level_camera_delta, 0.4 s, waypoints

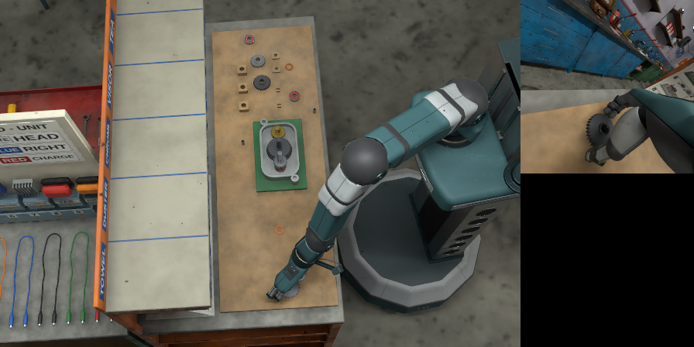R 2 1801 382, 0 100 0, -79 0 -61, 70, tips 16 4 125, 24 89 126, 7 89 125. Camera 1827, -4 93 37, 100 4 0

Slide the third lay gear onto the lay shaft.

R500503500500500500484t500511500i500490500m500488501
